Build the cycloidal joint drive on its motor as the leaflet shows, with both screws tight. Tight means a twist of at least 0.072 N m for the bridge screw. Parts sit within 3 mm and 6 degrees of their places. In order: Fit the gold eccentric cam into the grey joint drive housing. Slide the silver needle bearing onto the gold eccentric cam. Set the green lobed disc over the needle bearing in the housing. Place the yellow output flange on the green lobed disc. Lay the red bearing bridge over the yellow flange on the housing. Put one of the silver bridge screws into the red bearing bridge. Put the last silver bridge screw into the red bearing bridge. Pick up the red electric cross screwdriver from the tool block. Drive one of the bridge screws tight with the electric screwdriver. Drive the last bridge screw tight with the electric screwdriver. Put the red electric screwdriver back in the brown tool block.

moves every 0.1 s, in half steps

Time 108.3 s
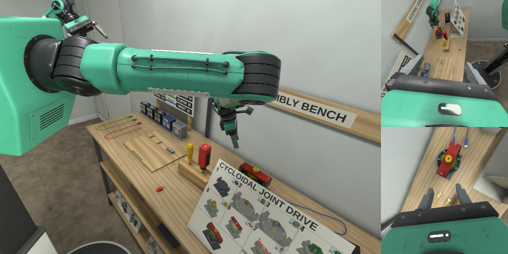C530 R556625430536593494484500401057e535529351 L393532489574556463438537431110e289562479

R456474493501464514506
R454476492501464514500
R454478492499464513506
R452480491498464512500
R450482490497464514500
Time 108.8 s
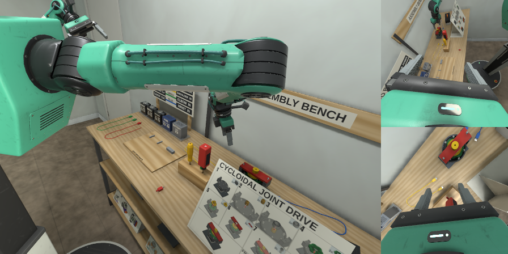C530 R546620429526597503514500401069e533522344 L393532489574556463438537431110e289562479

R449484489497466514500
R449486489497466514500
R449490489495464513500e497500489
R450492488495464513500
R448498487493464512500
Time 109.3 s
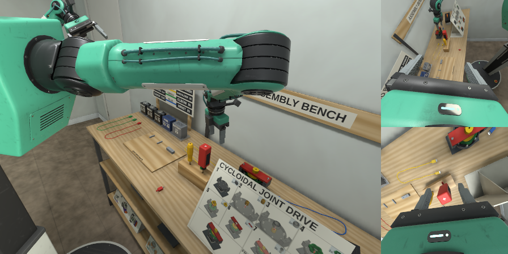C530 R532617426511599506548500412069e532519340 L393532489574556463438537431110e289562479

R450502488493466512500
R458510490492470509500
R466514490493472508500
R476516493494478506500
R487514495495486504500
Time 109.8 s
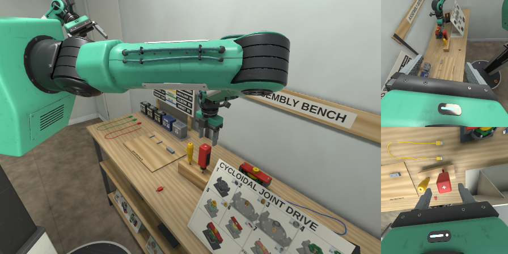C530 R522620424501600501569500428069e532520341 L393532489574556463438537431110e289562479

R493510496498492503500
R497504498499496502500
hold
hold
hold
R498504496
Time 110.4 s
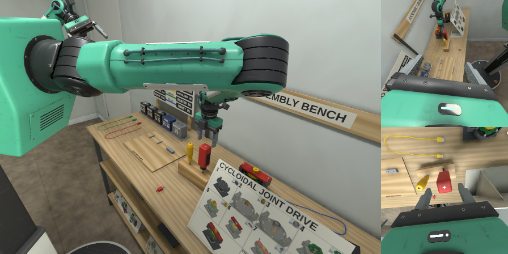C530 R522621424500600500572500431069e533521342 L393532489574556463438538431110e289562479

R496514495500500500495
R494530494
R493544496498500499497
R495560497
R496568495500500500500
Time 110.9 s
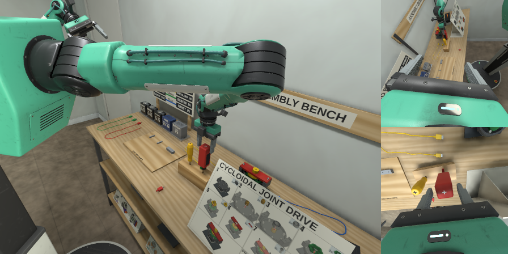C530 R521631423500600499572499431062e534524347 L393532489574556464438538431110e289562479

R498564496
R495554497
R498536496
R498520496
R498506499
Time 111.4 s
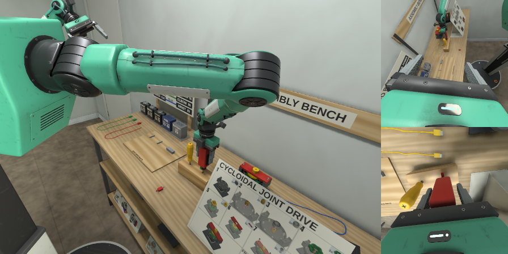C530 R521644423500600499572500431062e535530352 L393532489574556463438537431110e289562479

hold
hold
R497498498500500500460
R497498498500500500460
R497498498500500500460
